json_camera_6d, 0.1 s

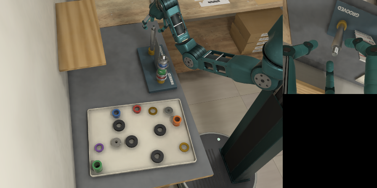R 56 -347 1333, -24 42 87, -1 90 -44, 61, tips 0 -37 152, 38 22 153, -32 18 152. Base. Camera 1124, 2 -56 -83
{"arm": {"position": [0.056, -0.347, 1.333], "rotation": [0.972, 0.110, 0.209, -0.007, 0.899, -0.437], "gripper": 0.061, "thumb": [0.000, -0.037, 0.152], "index": [0.038, 0.022, 0.153], "middle": [-0.032, 0.018, 0.152]}, "base": [0.000, 0.000, 0.000]}

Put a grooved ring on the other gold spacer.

{"arm": {"position": [0.048, -0.337, 1.299], "rotation": [0.986, 0.036, 0.165, 0.049, 0.875, -0.482], "gripper": 0.059, "thumb": [0.000, -0.037, 0.152], "index": [0.034, 0.020, 0.153], "middle": [-0.031, 0.018, 0.153]}, "base": [0.000, 0.000, 0.000]}
